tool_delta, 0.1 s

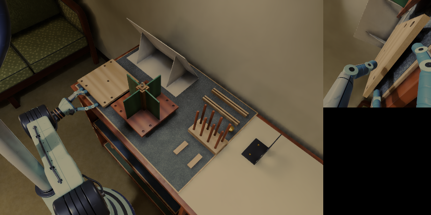R -398 996 756, 72 -12 68, 9 99 9, 99, tips 0 -8 147, 71 41 147, -71 41 147. Base. Camera 1876, 0 83 56, 100 0 0

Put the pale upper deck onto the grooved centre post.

R501504527500500500499t500500499i500500500m501499500 B500500500
